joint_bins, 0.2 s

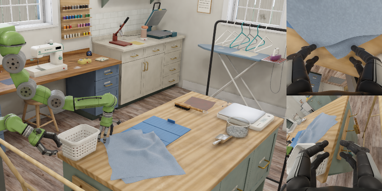R joints -51 -45 80 60 -4 -45 155, 445 180 1036, 66 53 -53, 28 -83 -48, 28, tips 19 -22 146, 18 22 147, -18 22 147, -18 -22 147. L joints 52 18 34 41 39 -122 104, 374 595 917, -9 -4 -99, 41 -91 0, 90, tips 18 51 146, 18 -54 146, -18 -53 147, -18 52 147. Torso joints 832. Camera 1706 -711 1924, -58 73 -36, 77 64 5

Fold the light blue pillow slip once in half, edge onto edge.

128 128 128 128 128 128 128 57 128 128 128 128 128 128 128 128 128 128 128 128 127 122 134 130 129 126 142 144 128 122 128 128 140 128 128 139 128 128 117 128 128
